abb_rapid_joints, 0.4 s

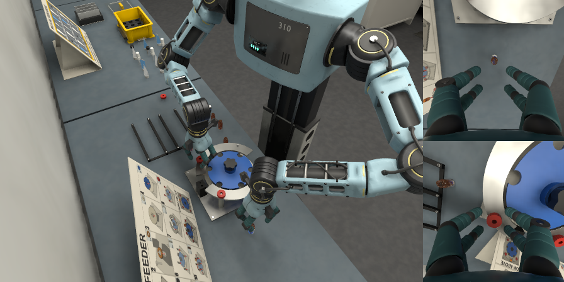R joints 27 29 -62 113 -142 99 152, 341 -77 949, 0 0 -100, -7 100 0, 36, tips 19 -26 131, 19 26 131, -19 27 131, -19 -26 131. L joints 64 56 -93 113 66 -73 43, 390 209 964, 0 0 -100, -95 31 0, 40, tips 19 28 131, 19 -29 131, -19 -28 131, -19 28 131. Torso joints 876. Base. Camera 742 396 1753, -46 -47 -76, -70 71 -2
T_ROB_R: MoveAbsJ [27.4,29.0,-62.3,113.0,-142.2,98.6,152.0], vmax, fine, tool0;
T_ROB_R: g_MoveTo 36.0;
T_ROB_R: Set_thumb [18.6,-25.8,131.2];
T_ROB_R: Set_index [18.6,26.3,131.2];
T_ROB_R: Set_middle [-18.6,26.6,131.1];
T_ROB_R: Set_ring [-18.6,-26.2,131.0];
T_ROB_L: MoveAbsJ [63.7,56.3,-93.4,113.5,65.6,-73.0,43.3], vmax, fine, tool0;
T_ROB_L: g_MoveTo 40.5;
T_ROB_L: Set_thumb [18.9,28.2,131.4];
T_ROB_L: Set_index [18.6,-28.5,131.1];
T_ROB_L: Set_middle [-18.6,-27.8,130.7];
T_ROB_L: Set_ring [-18.6,27.8,130.9];
Set_torso [875.8];
Set_base [0.0,0.0,0.0];

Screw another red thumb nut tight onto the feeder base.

T_ROB_R: MoveAbsJ [34.4,31.3,-69.5,112.9,-137.2,95.0,120.3], vmax, fine, tool0;
T_ROB_R: g_MoveTo 35.8;
T_ROB_R: Set_thumb [18.8,-26.4,131.0];
T_ROB_R: Set_index [18.6,26.5,131.1];
T_ROB_R: Set_middle [-18.6,26.3,131.1];
T_ROB_R: Set_ring [-18.6,-27.0,130.8];
T_ROB_L: g_MoveTo 40.3;
T_ROB_L: Set_thumb [18.7,28.0,130.9];
T_ROB_L: Set_middle [-18.6,-28.1,130.7];
T_ROB_L: Set_ring [-18.6,27.6,130.8];
